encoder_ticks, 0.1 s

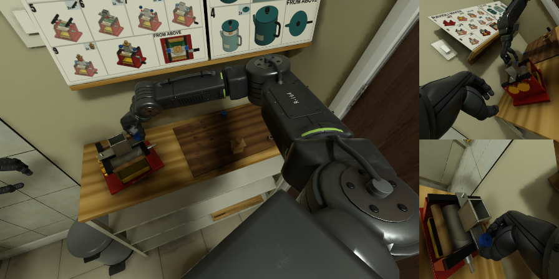R joints 85 39 -98 96 61 -49 39, 589 -106 141, 1 -2 -100, 88 47 0, 18, tips 12 19 105, 15 61 106, 5 38 58, -9 35 52, -18 34 48. L joints 76 62 -87 95 134 -30 -59, 568 184 199, 23 -39 -89, -45 77 -46, 20, tips 12 -23 104, 18 -56 105, 3 -55 105, -10 -56 102, -23 -58 92. Torso joints 739. Base. Head -38 50. Camera 115 -47 605, 51 -40 -76, -62 -79 0
3018,2497,935,3136,2745,1489,2493,18,12,19,105,15,61,106,5,38,58,-9,35,52,-18,34,48,2913,2754,1063,3131,3570,1706,1374,20,12,-23,104,18,-56,105,3,-55,105,-10,-56,102,-23,-58,92,739,0,0,2048,1615,2614

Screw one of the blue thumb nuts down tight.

3018,2497,935,3135,2745,1489,2492,10,-2,25,105,29,55,106,5,38,57,-9,35,52,-18,34,48,2913,2753,1063,3131,3570,1706,1374,20,12,-23,104,18,-56,105,3,-55,105,-10,-57,102,-23,-59,92,739,0,0,2048,1617,2613
